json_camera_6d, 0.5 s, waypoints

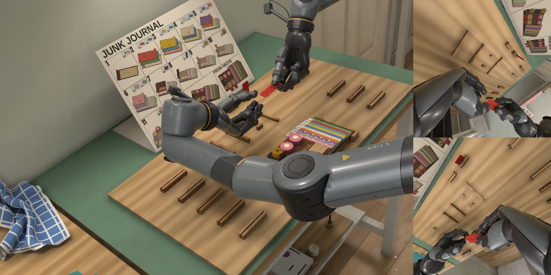R 171 -133 1160, -50 76 -42, 37 62 69, 0, tips 17 40 123, 24 54 125, 6 53 124, -13 42 56. L 111 -87 1140, 79 -55 28, -25 -70 -67, 19, tips 17 -30 124, 25 -65 125, 6 -65 124, -13 -40 67. Base. Camera 1581, -14 -78 -61
{"right": {"position": [0.171, -0.133, 1.160], "rotation": [-0.787, -0.189, 0.588, 0.365, 0.625, 0.690], "gripper": 0.000, "thumb": [0.017, 0.040, 0.123], "index": [0.024, 0.054, 0.125], "middle": [0.006, 0.053, 0.124], "ring": [-0.013, 0.042, 0.056]}, "left": {"position": [0.111, -0.087, 1.140], "rotation": [-0.566, -0.462, 0.683, -0.246, -0.697, -0.674], "gripper": 0.019, "thumb": [0.017, -0.030, 0.124], "index": [0.025, -0.065, 0.125], "middle": [0.006, -0.065, 0.124], "ring": [-0.013, -0.040, 0.067]}, "base": [0.000, 0.000, 0.000]}

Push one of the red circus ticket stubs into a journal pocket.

{"right": {"position": [0.193, -0.113, 1.145], "rotation": [-0.365, -0.426, 0.828, 0.539, 0.628, 0.561], "gripper": 0.000, "thumb": [0.018, 0.046, 0.121], "index": [0.024, 0.050, 0.123], "middle": [0.006, 0.049, 0.122], "ring": [-0.013, 0.042, 0.056]}, "left": {"position": [0.095, -0.098, 1.155], "rotation": [-0.323, -0.761, 0.563, 0.201, -0.636, -0.745], "gripper": 0.019, "thumb": [0.017, -0.028, 0.124], "index": [0.025, -0.066, 0.125], "middle": [0.006, -0.065, 0.124], "ring": [-0.013, -0.040, 0.067]}, "base": [0.000, 0.000, 0.000]}
